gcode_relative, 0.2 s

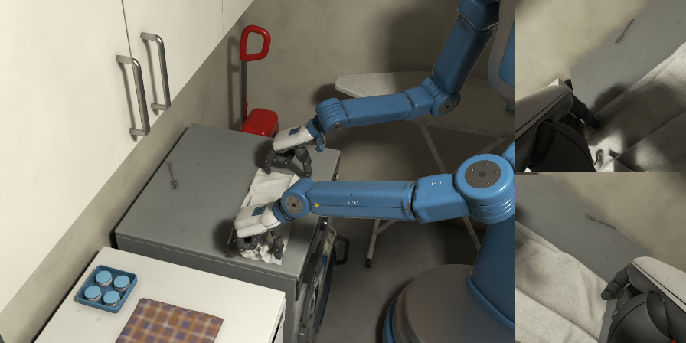R 570 -462 870, -1 -1 -100, 70 -71 0, 75, tips 21 0 177, 21 132 178, 9 62 106, -14 57 94, -30 55 85. L 812 -216 871, 1 0 -100, -71 71 -1, 75, tips 21 -1 178, 21 -132 180, 9 -61 100, -14 -57 90, -30 -56 81. Camera 1300 740 2044, -35 -68 -64, -89 46 0

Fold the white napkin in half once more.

T1 G91 G1 X0.0 Y0.0 Z0.0 A0.0 B0.0 C0.0 S74.1
T2 G91 G1 X0.0 Y0.0 Z0.0 A0.0 B0.0 C0.0 S68.2
T2 M100 (thumb) 0.8 2.3 -0.2
T2 M100 (index) 0.9 -1.9 -0.1
T2 M100 (middle) 0.0 -0.2 -4.5
T2 M100 (ring) 0.1 0.1 -2.8
T2 M100 (little) 0.5 -0.4 -2.2
